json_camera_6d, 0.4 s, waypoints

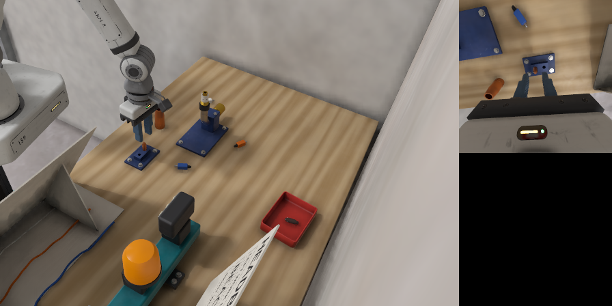R -236 -54 1118, -9 71 70, -53 56 -63, 27. Base. Camera 852, 8 -71 -70
{"arm": {"position": [-0.236, -0.054, 1.118], "rotation": [0.842, 0.428, -0.328, -0.532, 0.562, -0.633], "gripper": 0.027}, "base": [0.000, 0.000, 0.000]}

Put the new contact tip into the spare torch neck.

{"arm": {"position": [-0.242, -0.023, 1.150], "rotation": [0.842, 0.427, -0.329, -0.532, 0.563, -0.633], "gripper": 0.027}, "base": [0.000, 0.000, 0.000]}
